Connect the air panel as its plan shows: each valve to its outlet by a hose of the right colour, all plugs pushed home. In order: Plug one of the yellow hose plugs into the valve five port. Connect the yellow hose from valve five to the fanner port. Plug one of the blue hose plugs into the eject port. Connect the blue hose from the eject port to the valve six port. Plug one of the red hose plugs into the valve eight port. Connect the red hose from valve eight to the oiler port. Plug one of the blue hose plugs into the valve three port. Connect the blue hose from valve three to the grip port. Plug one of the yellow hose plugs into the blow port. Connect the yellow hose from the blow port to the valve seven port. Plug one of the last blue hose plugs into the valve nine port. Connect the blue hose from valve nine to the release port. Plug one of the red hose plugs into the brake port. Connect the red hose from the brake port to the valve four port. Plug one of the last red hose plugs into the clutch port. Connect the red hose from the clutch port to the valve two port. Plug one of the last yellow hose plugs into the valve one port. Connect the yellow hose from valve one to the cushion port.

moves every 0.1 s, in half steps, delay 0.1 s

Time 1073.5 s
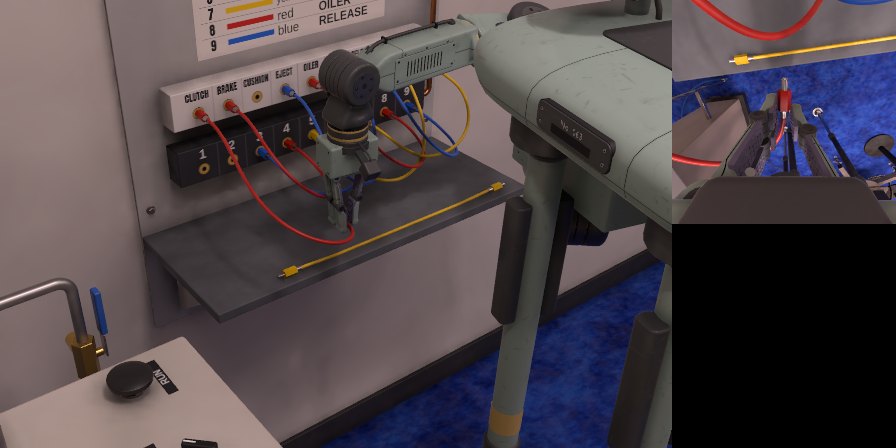C532 R505676541498600505588500547014e585620588

R459406525499494502500
R475404547499494502500
R485410565496494507500
R488418578494496513500e541486497
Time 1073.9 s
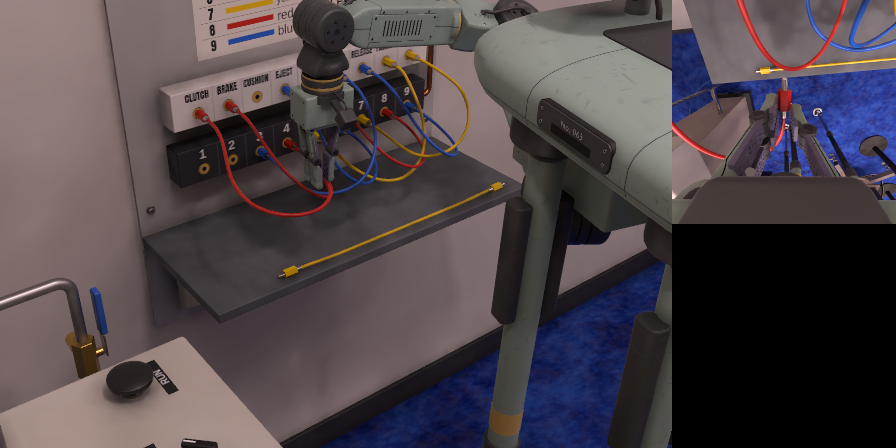C532 R497657547496600503586502551014e577617586

R489424589492498516500e550492499
R488434594492498519500e537504502
R484442598492498519500e525518507
R480452600492498519500e514522509
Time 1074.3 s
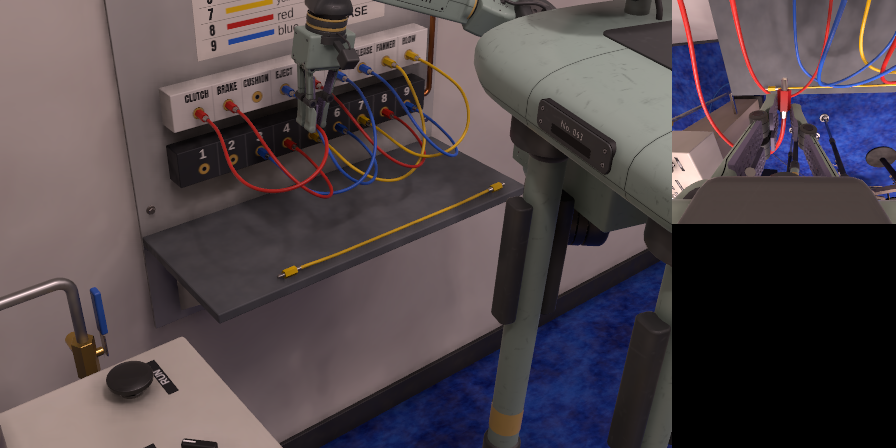C532 R495642565484599497584515552014e584617586

R473468602492498519500e502526510
R466488596492498519500e494530511
R456520575490498518500e489540514
R448550551492498516500
